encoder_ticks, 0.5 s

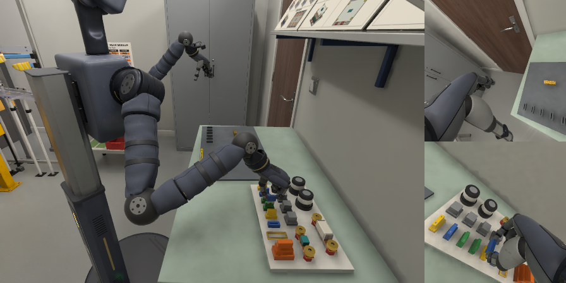R joints -33 30 56 123 35 -81 23, 273 -589 97, 1 1 -100, 68 -73 0, 14, tips 15 26 124, 15 65 125, 7 45 62, -10 42 56, -22 41 51. L joints 71 10 -38 91 30 -111 41, 615 70 340, 0 0 -100, -100 0 0, 96, tips 15 12 123, 21 -106 124, 4 -106 125, -13 -107 122, -28 -104 102. Torso joints 789. Base. Camera -260 -824 572, 65 61 -45, 69 -73 0
1674,2391,2685,3443,2446,1123,2313,14,15,26,124,15,65,125,7,45,62,-10,42,56,-22,41,51,2861,2164,1612,3078,2389,783,2515,96,15,12,123,21,-106,124,4,-106,125,-13,-107,122,-28,-104,102,789,0,0,2048

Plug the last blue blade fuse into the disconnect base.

1637,2357,2736,3364,2490,1207,2215,0,17,43,120,17,51,120,7,45,62,-10,42,57,-21,41,52,2861,2165,1612,3079,2389,783,2515,96,15,12,123,21,-106,124,4,-106,125,-13,-107,122,-28,-104,102,789,0,0,2048
